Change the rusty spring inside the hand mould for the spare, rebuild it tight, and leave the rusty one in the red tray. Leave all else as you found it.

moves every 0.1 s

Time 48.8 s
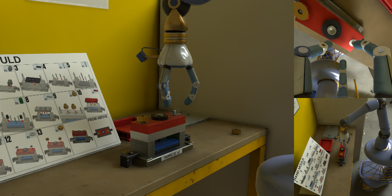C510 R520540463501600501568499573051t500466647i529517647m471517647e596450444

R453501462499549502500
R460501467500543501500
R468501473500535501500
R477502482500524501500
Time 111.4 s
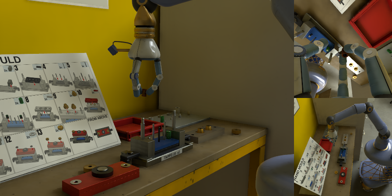C510 R502537486500600500541500591032t500457646i512504645m487508646e580462461

R495505561501498500500
R496512559501498500500
R496524550501498500500
R496535539
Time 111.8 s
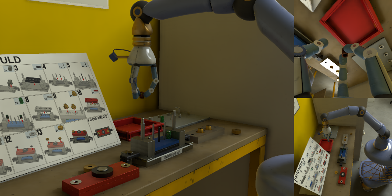C510 R500544510500600499538501592032t500457646i512504645m487508646e574474474

R497539525
R498539513
R499530505
R500520501
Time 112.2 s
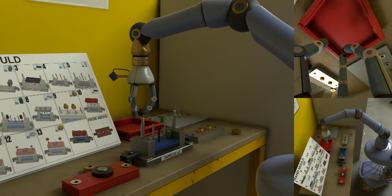C510 R499559516501600500538500592032t500457646i512504645m487508646e571482479

R500510500
hold
R500500499
hold
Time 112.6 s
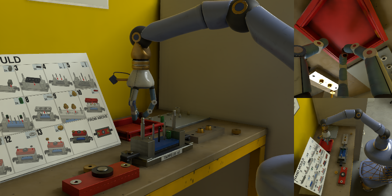C510 R499561515500600500538500592032t500457646i512504645m487508646e570482479

R500500500
R500504500
R500508500500499501500
R500514500
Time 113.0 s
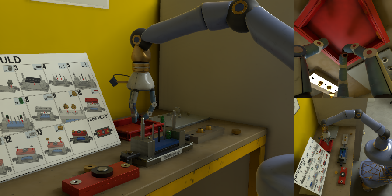C510 R499564516499600500538500593032t500457646i512504645m487508646e571482479

R500517500500500500500e500507506
R500516500
R500511500
R500505499
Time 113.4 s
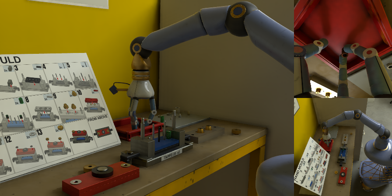C510 R499570515500600500538500593032t500457646i512504645m487508646e570485481

hold
hold
hold
Ri510506498m488507499
Rm490506498
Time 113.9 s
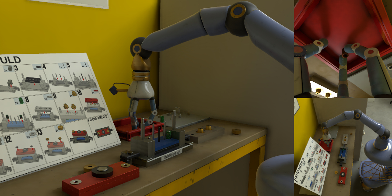C510 R499570515500600500538500593037t500457646i515506644m483510645e570485481

Ri510506498m490506498
Ri510507501m493503500
Ri504504503m498501502
hold
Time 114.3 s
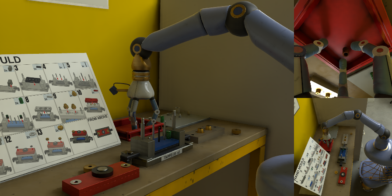C510 R499570515500600500538500593051t500457646i525513645m475514646e570485481

Ri498500502m502499501
Ri498500501
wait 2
R500492500
R501482501
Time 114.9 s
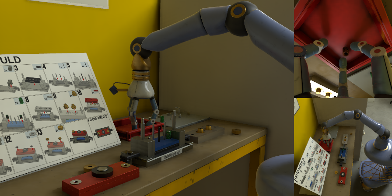C510 R499569515500600500538500593049t500457646i523513646m477514646e571484481

R503473503
R507469508
R515475519500499500500
R524486530500498500500
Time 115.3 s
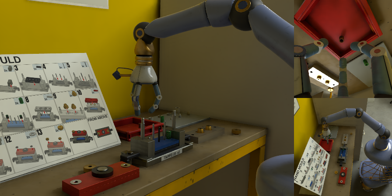C510 R503557520499600500537500593049t500457646i523513646m477513646e574481480

R531495538499498499500
R534499541500498499500
R530503535500498500500
R522505526500498500500
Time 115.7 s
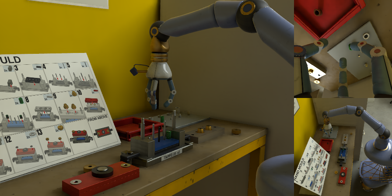C510 R516556536499600499534501594049t500457646i523513646m477513646e580482486

R512510515e507507509
R505514507
R501510502
hold
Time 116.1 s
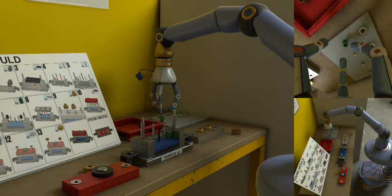C510 R519561540500600499533501594049t500457646i523513646m477513646e582485489

R500500499
hold
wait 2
R498503499
R496508499501500500500
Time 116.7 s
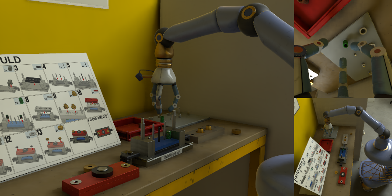C510 R519561540500600500533500594049t500457646i523513646m477513646e582485489

R497514499
R499517499
R500515500
R500511500
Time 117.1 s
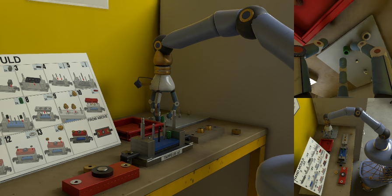C510 R518568540500600500533500594049t500457646i523513646m477513646e581487490

R500505500
hold
R500500500
hold
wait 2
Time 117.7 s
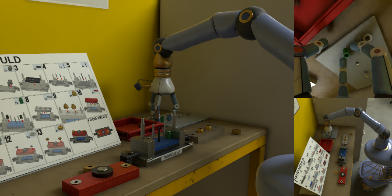C510 R518570540500600500533500594049t500457646i523513646m477513646e581487490

Ri489494500m510494500
hold
Rm508495500
hold
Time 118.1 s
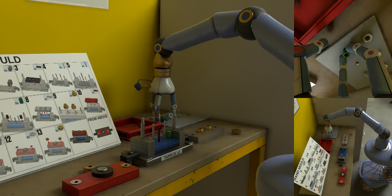C510 R518569540500600500533500594035t500457646i514508647m485508647e581487490

Ri498499500
Ri497498500m502499500
Ri495498500m503499500
Ri494497499m504499500
Rm505499499
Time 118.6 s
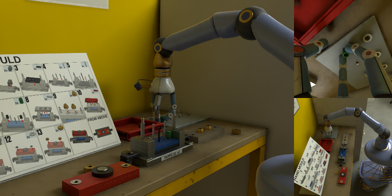C510 R518569540500600501533500594033t500457646i512506648m486508647e581487490

Ri494499497m506499498
Rm507500497
R500500500
R500499500
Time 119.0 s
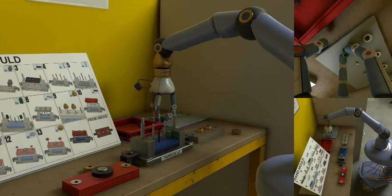C510 R518569540500600500533500594032t500457646i512506647m487508647e581487490

R500495500
R500489500
R500484500
R500480500
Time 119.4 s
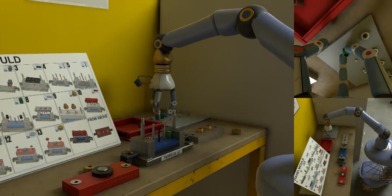C510 R518565540500600501533500594032t500457646i512506647m487508647e581486489

R501471499
R500462498
R499457493
R498459485499502500500
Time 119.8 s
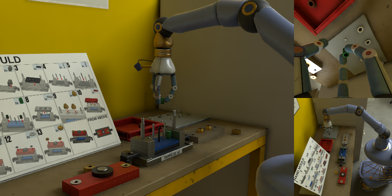C510 R518550539499600501533500594032t500457646i512506647m487508647e581481486

R496466469499504500500e507478484
R493475453500506499500e510471477
R491484443500507500500
R490492438499507500500
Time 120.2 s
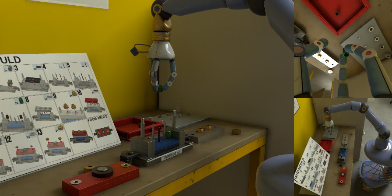C510 R515538520499600501541499591032t500457646i512506647m487508647e585469476

R491497437499508500500
R491499437499508500500
R490500437499508500500
R490500437499508500500
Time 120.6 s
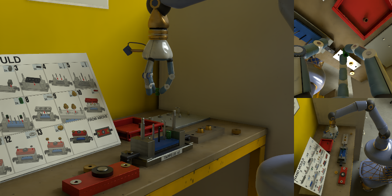C510 R511537492499600501552499586032t500457646i512506647m487508647e586459462

R490500437499508500500
R491500438499508500500
R491500441499507500500e498495483
R492501447499506500500
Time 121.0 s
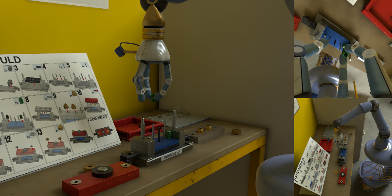C510 R507537465500600501562499579032t500457646i512506647m487508647e586455452

R493506459499505500500
R495513470499504500500
R497524484
R499532494
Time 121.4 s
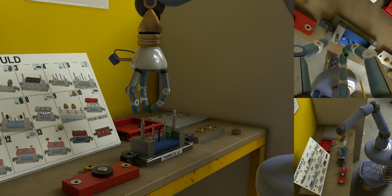C510 R505544451500600501566499575032t500457646i512506647m487508647e583456449

R500528499
R500520500
R500510501
hold
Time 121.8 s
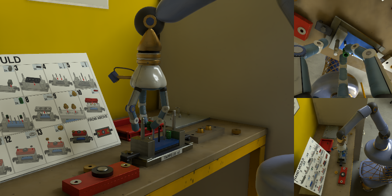C510 R505553451500600501566500575032t500457646i512506647m487508647e580457450

hold
hold
R500504500499501500500
R500508500
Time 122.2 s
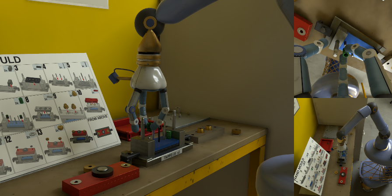C510 R505554451500600500567500574032t500457646i512506647m487508647e580458450

R500511500
R500511499
R500510500
R500509500
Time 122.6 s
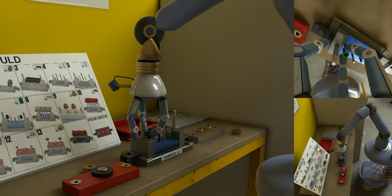C510 R505559451500600500567500574032t500457646i512506647m487508647e578459451

R500509500
R500509500
R501508500
R500506500
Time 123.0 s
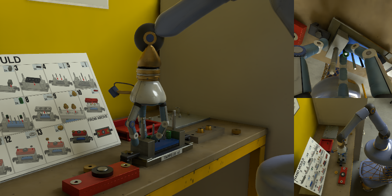C510 R505563451500600500567500574032t500457646i512506647m487508647e576460452

R500504500
hold
hold
R500499500i500501500m500499500
Rm500499500
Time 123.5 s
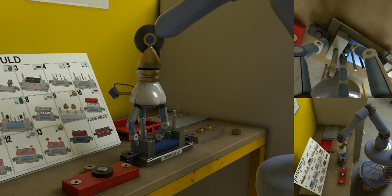C510 R505563451500600500567500575033t500457646i513506647m486508647e576460452

R500499500m500501500
R500498500t500498500i500501500m500501500
Rt500497500i501501500m499502500
R500497500t500496500i502501500m498502500
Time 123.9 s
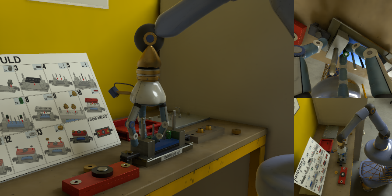C510 R505563451500600500567500574036t500455646i514507647m485509647e576460452

R500491500t500494500i506504499m494504499
R500483500t500490500i515509499m485508499
R501472500t500486500i523514499m476513499e510494498
R501464500t500483500i526516500m474514500
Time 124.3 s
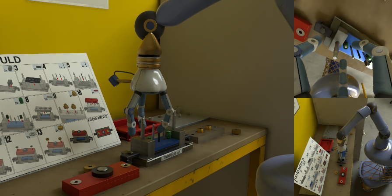C510 R505553451499600500567500574071t500442646i531517647m468519647e579458451

R501461501t500482500i524515500m477513500
R502464502500498499500t500481500i520513500m481511500
R507476508500493499500t500488500
R514487517500486500500t500496500
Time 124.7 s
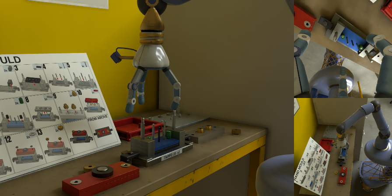C510 R507540454500600500561500580120t500421647i554531647m446531647e585455448

R524495528500477500500t500503500
R531499536500470499500t500505500
R536500542501465499500t500505500m499500500
R540500546501461499500t500504500
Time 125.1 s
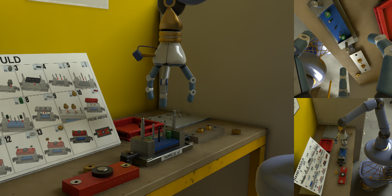C510 R521539470499600500517500599118t500427647i555532647m445532647e595451449

R541500547501460499500t500504500e523496505
R541501548501459499500t500504500
R540503548500460499500t500505500
R539507546500461499500t500504500
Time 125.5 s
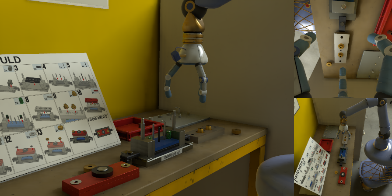C510 R539540491499600499457501590114t500432647i555532647m445532647e604450451

R534519540501466499500t500504500
R527530532501473499500
R518537521501482499500
R509537511501490500500e502509522
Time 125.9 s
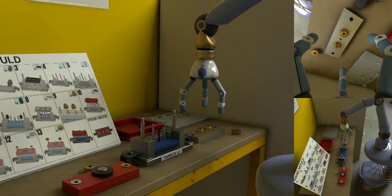C510 R550554503500600499428501569112t500436647i555532647m445532647e608453459

R503529504501495500500
R501520501
R500510499
hold
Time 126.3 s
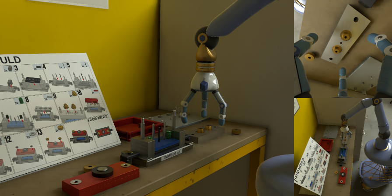C510 R550561504500600500426500567112t500436647i555532647m445532647e607455465

R500500500
hold
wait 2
R500503500
R499506501
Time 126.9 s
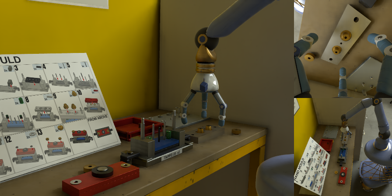C510 R550562504500600500426500567112t500436647i555532647m445532647e607455465

R498511501
R499515501
R500516500
R500515500
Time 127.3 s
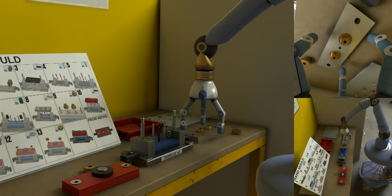C510 R550569504500600500426500567112t500436647i555532647m445532647e606457469

R500512500
R500508500
R500504500
hold
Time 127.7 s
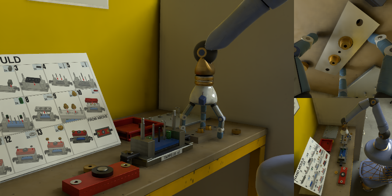C510 R550572504500600500426500567112t500436647i555532647m445532647e604459471

R500500500
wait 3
Rt500521500i484490500m516491500
Rt500531500
hold
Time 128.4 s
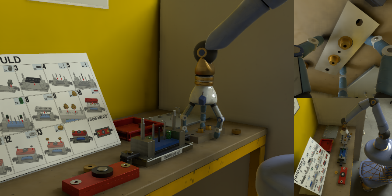C510 R549572504500600500426500567085t500453647i545527647m455527647e604459471

Rt500515498i487491498m513492498
Rt500526493i485487497m516488497
Rt500534490i483484496m518484496
Rt500538487i484480495m516480495
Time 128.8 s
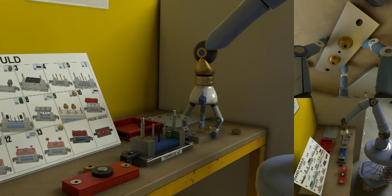C510 R550572504500600500426500567076t500457648i539527646m462528646e604459471

Rt500538486i484476494m514476495
Ri486471494m512471495
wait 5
R500501500
hold
hold
R501496500
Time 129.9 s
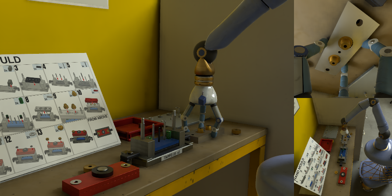C510 R550572504500600500426500567075t500458648i539527646m462527647e604459471

R501490500
R500482499
R499474498
R497464496
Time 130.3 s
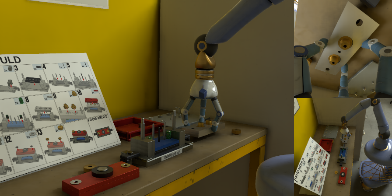C510 R550565504500600500426500567074t500458648i538527646m462527647e606456467

R494458494
R488456487
R481457479
R474464470e496495485
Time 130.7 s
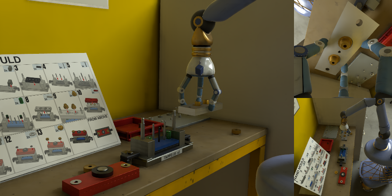C510 R544547498500600500426500567074t500457648i538527646m462526647e607451456

R469474465
R465483462
R463491459
R464497460
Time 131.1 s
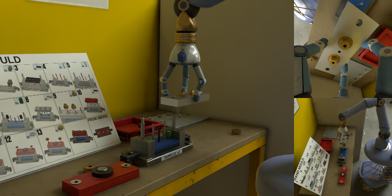C510 R530540482500600500426500567074t500457648i538527646m463526647e602451453

R466499462
R470499466499499501500
R475498471
R481498478
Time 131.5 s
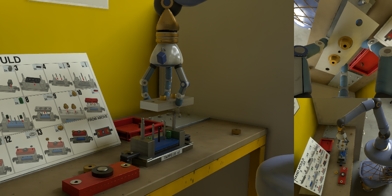C510 R516540467500600500426500567074t500457648i538527646m463526647e594454454

R485499483
R491502490
R497505496
R500503499
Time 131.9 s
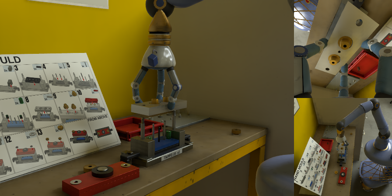C510 R512542462500600500426500567074t500457648i538527646m463526647e590455455

hold
hold
hold
R500498500
R499499500
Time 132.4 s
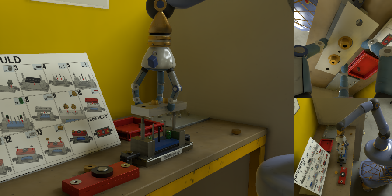C510 R512542462500600500426500567074t500457648i538527646m463526647e590455455

R499501500
R500502500
R501503500
R501504500
